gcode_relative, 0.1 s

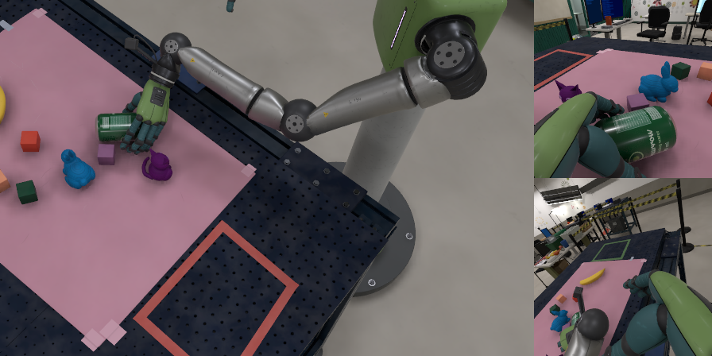R 522 -82 248, 54 66 -52, 76 -65 -3, 96, tips 15 -12 123, 21 106 124, 4 106 125, -13 107 122, -28 104 102. L 730 117 28, 57 8 -82, -3 -99 -11, 95, tips 15 9 124, 21 -99 126, 4 -102 125, -13 -103 122, -28 -102 104. Camera 656 1038 1390, -15 -48 -86, -99 14 10

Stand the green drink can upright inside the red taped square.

T2 G91 G1 X0.0 Y0.0 Z0.0 A0.0 B0.0 C0.0 S93.2
T2 M100 (thumb) 0.1 -2.8 -0.2
T2 M100 (index) -0.2 1.3 -0.2
T2 M100 (middle) 0.0 1.4 0.0
T2 M100 (ring) 0.0 1.5 0.0
T2 M100 (little) 0.6 1.4 0.7
